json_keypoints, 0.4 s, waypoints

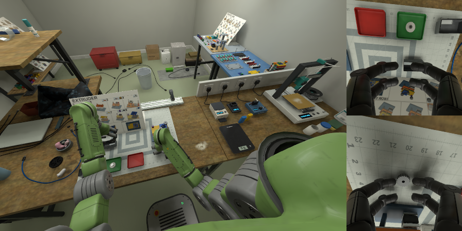R 447 -51 7, 19 2 -98, -10 99 0, 30, tips 18 -23 131, 18 23 131, -18 22 130, -18 -22 130. L 538 249 137, 0 0 -100, 2 100 0, 22, tips 18 19 131, 18 -19 130, -18 -19 130, -18 18 130. Base. Camera 106 -22 776, 60 -19 -78, -29 -96 0
{"right": {"points": [424.4, -53.1, 124.8, 449.8, -75.6, 7.1, 444.7, -26.1, 7.0], "thumb": [18.0, -22.6, 130.6], "index": [18.4, 23.1, 130.7], "middle": [-18.4, 22.0, 130.1], "ring": [-18.4, -21.7, 130.4]}, "left": {"points": [537.9, 249.2, 257.2, 538.2, 270.4, 137.2, 537.6, 228.1, 137.2], "thumb": [18.4, 19.2, 130.5], "index": [18.4, -19.0, 130.2], "middle": [-18.4, -19.0, 130.2], "ring": [-18.4, 18.4, 130.1]}, "base": [0.0, 0.0, 0.000]}

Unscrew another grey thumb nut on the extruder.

{"right": {"points": [436.1, -53.9, 257.1, 458.1, -78.4, 139.2, 458.8, -30.4, 139.1], "thumb": [18.0, -22.5, 130.6], "index": [18.4, 22.2, 130.7], "middle": [-18.4, 22.1, 129.7], "ring": [-18.4, -21.7, 130.3]}, "left": {"points": [538.1, 249.3, 257.1, 538.4, 270.6, 137.1, 537.8, 228.2, 137.1], "thumb": [18.4, 18.9, 129.9], "index": [18.4, -18.6, 130.2], "middle": [-18.4, -18.6, 130.2], "ring": [-18.4, 18.6, 130.2]}}
